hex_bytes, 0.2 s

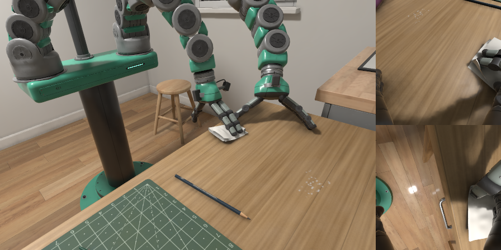R 58 364 589, 15 97 -21, 54 -26 -80, 126, tips 0 -102 125, 12 101 130, -12 103 129. L 208 337 530, -13 77 -62, -97 4 24, 126, tips 0 102 125, 12 -102 129, -12 -103 128. Camera 1099, -3 51 86, 100 6 0

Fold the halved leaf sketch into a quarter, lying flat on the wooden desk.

85C81780F800800800000800800800800800800800800800801800800800800800000800800800800800800800800800
